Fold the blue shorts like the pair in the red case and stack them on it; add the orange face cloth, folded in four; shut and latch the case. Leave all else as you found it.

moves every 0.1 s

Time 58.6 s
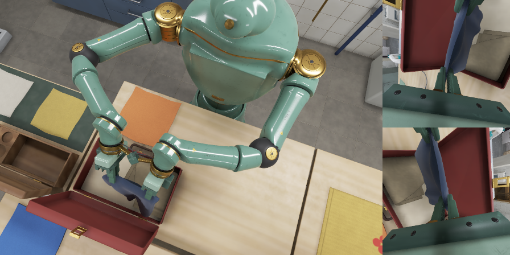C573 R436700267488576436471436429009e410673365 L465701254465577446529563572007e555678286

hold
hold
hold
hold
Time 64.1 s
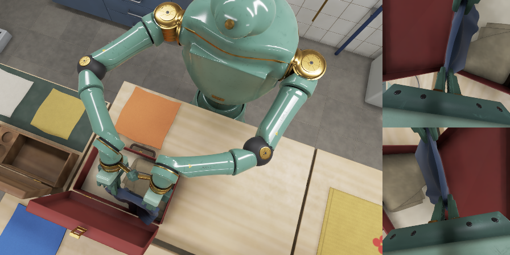C573 R435715258491581442469443424009e415679358 L464716246468582453532556577007e552684288

R501508502 L500508501499500500500
R502509502499501501500 L500509502
R502510502 L501510503
R501510503499500500500 L502511503499500501500
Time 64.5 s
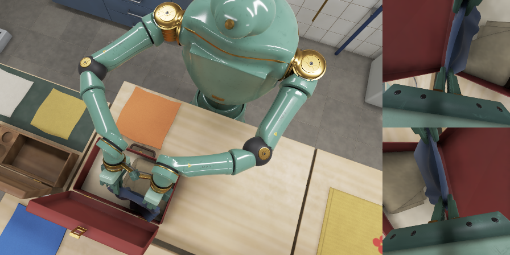C573 R435719259490581442469442425009e415681358 L464720247468582453532557576007e552686288

R501512503499499500500 L502512503
R501512502498500501500 L501512503499500500500
R501513502498500501500 L502512504498500500500
R501514503498500501500 L502513505498500501500
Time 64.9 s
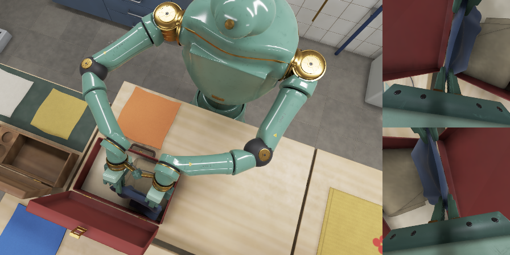C573 R435725260489579440470440426009e414685360 L465726248467581451531558575007e554690288

R502511504498500500500 L503512505498500501500
R502510506498500500500 L503510505498500501500
R503508507498500501500 L503509507498500501500
R505507509 L503507508
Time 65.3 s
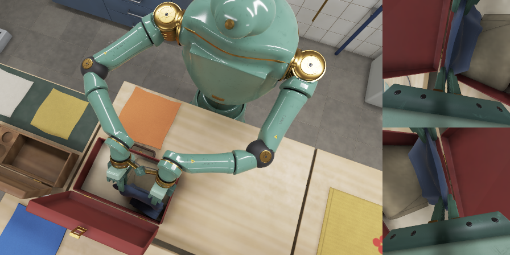C573 R436730262489578438470438428009e414688362 L466731251466579449530561573007e557694288

R506505510499500500500 L504504508499500500500
R505505511498500500500 L505504509499500500500
R505504512 L504504510499500501500
R505502511499500501500 L504503510
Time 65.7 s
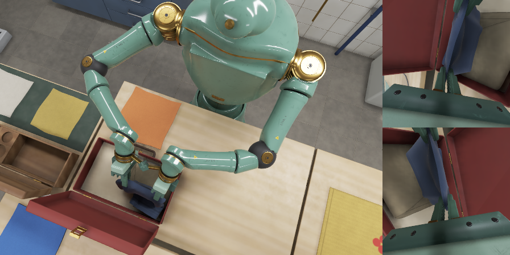C573 R438733266489576436470436429009e412689366 L467733254466578448530562573007e559697288

R504502509 L504501510499500500500
R503502508 L504500509
R502501506 L502500506
hold
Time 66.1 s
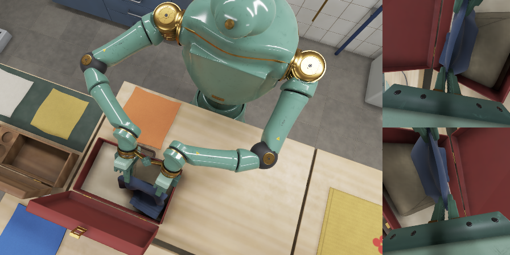C573 R440733270488576436471436429009e411690368 L469734258465577447530563572007e561698287

R501499500
hold
hold
hold
R499496498 L499496497
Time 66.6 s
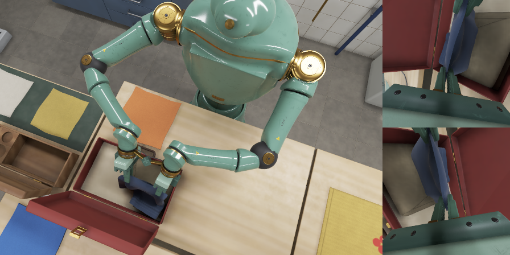C573 R440733270488576436471436429009e411690368 L469734258466578447530563572007e560698288

R497492495 L498492494
R497489493 L497490493
R497488492 L497489492
R497487492 L497487491
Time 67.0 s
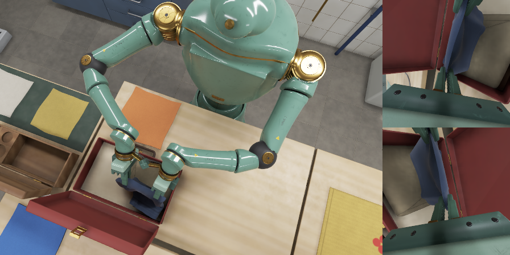C573 R438729267488576436471436429009e412688366 L468730254466578447530562572007e559696287

R497485491 L497485491
R497483491 L496484492
R497482492 L496483493
R497482494 L497482494
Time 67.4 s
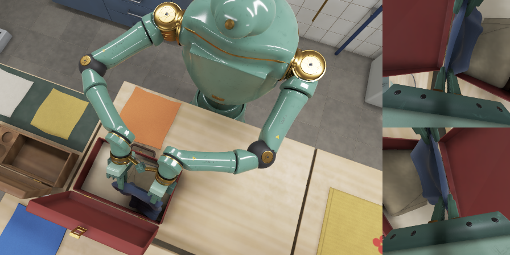C573 R437723263488576436471436429009e413685363 L466724251466578447530562572007e556692287

R498482495499500500500 L498481494499500501500
R499480496 L499479495
R499478496 L500479496499500500500
R499476496499500501500 L500477497
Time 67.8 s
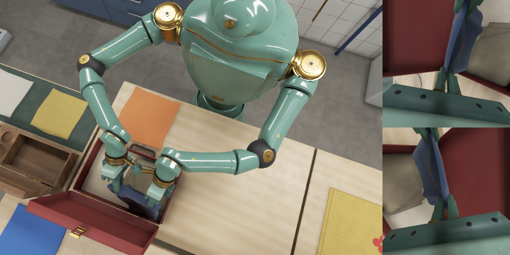C573 R436714260488576436471436429009e413682361 L465715248465577447530563572006e555687287

R499475497 L499478498499500500500
R499477499 L499478498
R498480499499500500500 L499480498499500501500
R498485497 L499484497
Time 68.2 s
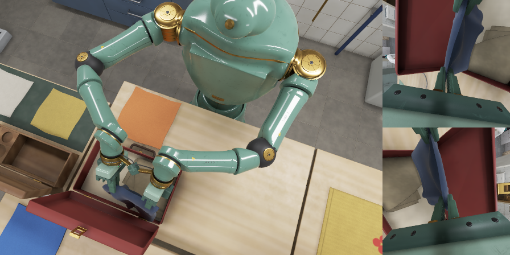C573 R435705259488575435471435430009e413677360 L464706247465576446529564571006e554682287

R498489496 L498489496499500500500
R497492492499500501500 L497492493
R495494489498500501500 L496494490498500501500
R495496488 L496497489
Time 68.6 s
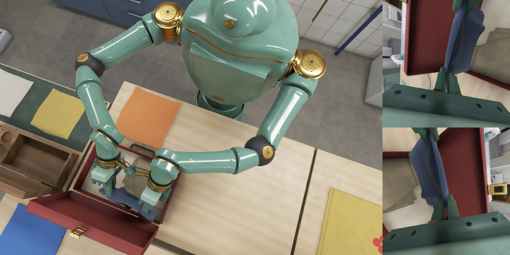C573 R434701256487574434472434431009e415676358 L463702244464576445529565570006e552680288

R496498489 L496499489
R498498494 L498499493499500500500
R499498499
hold
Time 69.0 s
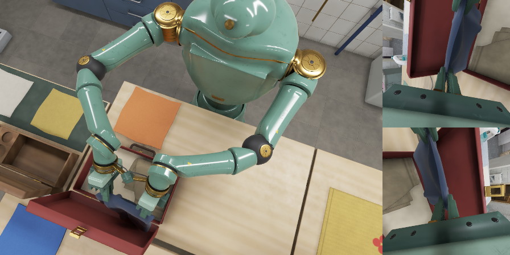C573 R432701253487574434472433431009e416676356 L462702241464575444529566570006e550679288

hold
hold
hold
L500499501
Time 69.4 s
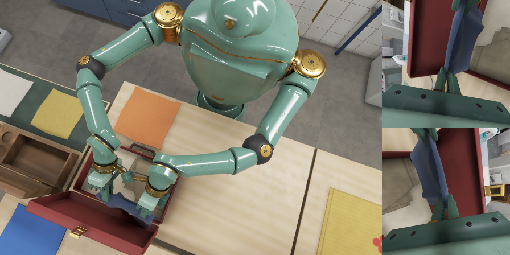C573 R432701253487574434472433431009e416676356 L462702241464575444529566570006e550679288

hold
hold
hold
hold
